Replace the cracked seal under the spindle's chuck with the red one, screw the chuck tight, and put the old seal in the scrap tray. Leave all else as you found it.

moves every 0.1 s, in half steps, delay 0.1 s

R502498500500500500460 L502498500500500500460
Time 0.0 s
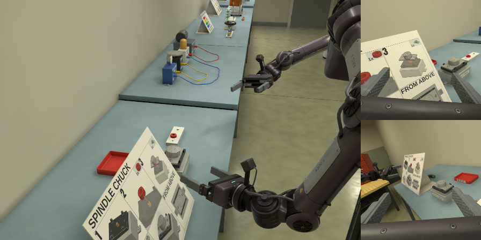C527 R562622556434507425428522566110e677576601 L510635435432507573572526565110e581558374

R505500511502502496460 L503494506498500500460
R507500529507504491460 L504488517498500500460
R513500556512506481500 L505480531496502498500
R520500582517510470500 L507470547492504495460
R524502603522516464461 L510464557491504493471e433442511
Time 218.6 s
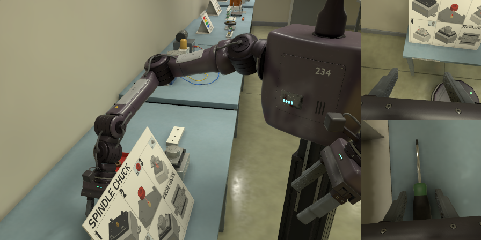C527 R438678432487587452403500525050e482590526 L552604369439579511518501598080e671552361

R502438536496500502500
R502428542496498502500
R499422546496500502500
R497418548494500501500
R497420548494500499500
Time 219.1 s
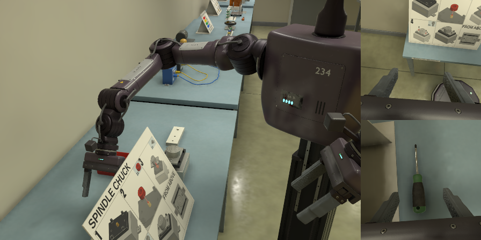C527 R438660443486585449403499525080e486578539 L552604370439579511518501598080e671552361

R497422546494500501500
R498436538494498501500
R499454526
R501474514498500500500
R501488506
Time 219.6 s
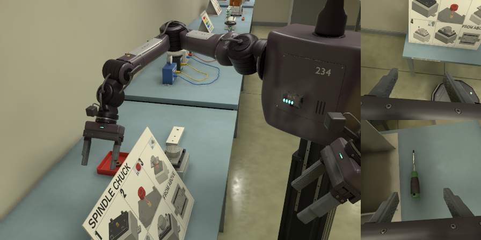C527 R437642454486582445403500525080e494567549 L553604370439579511518501598080e670551361

hold
hold
hold
hold
hold
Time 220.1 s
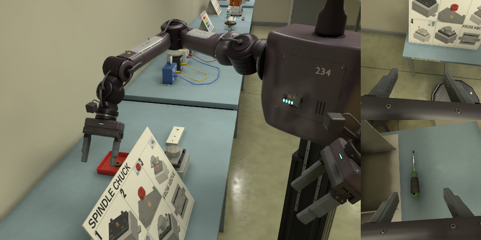C527 R437641454486582444403500525080e494566550 L552604370439579511518501598080e670551361

hold
hold
hold
hold
hold
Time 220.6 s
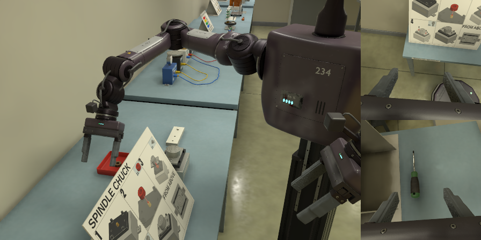C527 R437641454486582444403500525080e494566550 L552604370439579511518501598080e670551361

done
